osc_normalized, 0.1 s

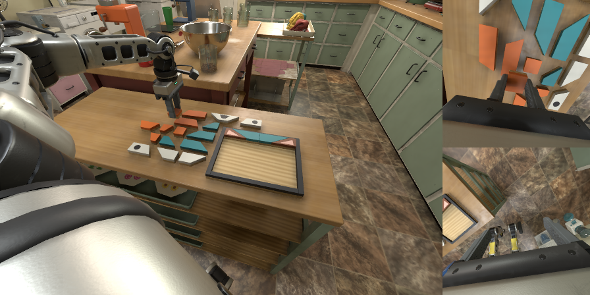R 479 -237 314, 0 0 -100, 0 -100 0, 110. L 413 514 76, 0 -1 -100, -91 -43 1, 36. Base. Head 39 46. Camera 103 51 436, 54 44 -72, 63 -78 0

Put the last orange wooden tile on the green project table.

[0.000, 0.000, 0.000, 0.000, 0.000, 0.000, -1.00, -0.004, 0.107, -0.040, 0.005, 0.002, -0.005, 0.50, 0.000, 0.000, 0.000, 0.000, 0.000]
